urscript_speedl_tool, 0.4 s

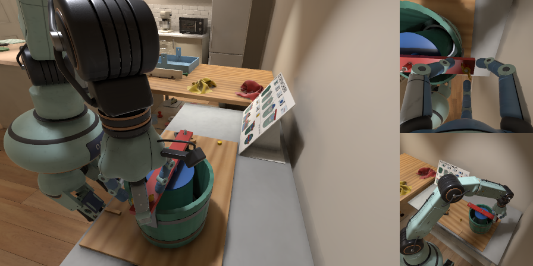R -88 278 202, 0 100 0, -66 0 -75, 51, tips 0 -33 146, 26 15 147, -32 20 146. Base. Camera 1295, 2 56 83, 100 -4 0

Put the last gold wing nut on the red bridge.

speedl(in_tool([-0.048, -0.050, -0.077, 0.00, 0.00, -0.55]), a=5)
rq_move(182)
set_thumb([0.000, 0.004, -0.001])
set_index([-0.005, -0.002, -0.003])
set_middle([0.013, -0.007, -0.001])
set_base([0.000, 0.000, 0.000])
